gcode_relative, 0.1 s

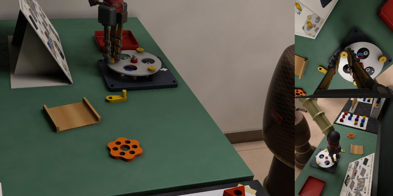R 686 -297 80, 0 0 -100, -78 -62 0, 23. Camera 1029 952 693, -31 -80 -51, -95 31 9

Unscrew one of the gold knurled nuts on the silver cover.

G91 G1 X-0.2 Y-0.1 Z0.3 A0.0 B0.0 C0.5 S33.5
